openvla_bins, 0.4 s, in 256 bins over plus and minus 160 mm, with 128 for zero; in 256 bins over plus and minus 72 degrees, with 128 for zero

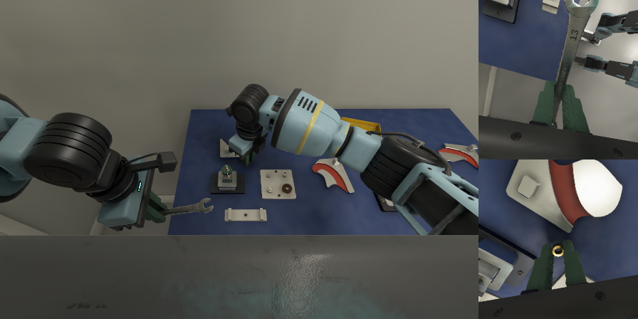R 26 0 644, 0 59 81, 66 -61 44, 15. L -160 107 426, 21 56 80, 7 81 -58, 12. Base. Head 0 54. Camera 551, 0 -59 -81

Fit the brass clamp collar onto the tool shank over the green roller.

127 113 105 128 125 124 21 128 128 128 128 128 128 0 128 128 128 128 128
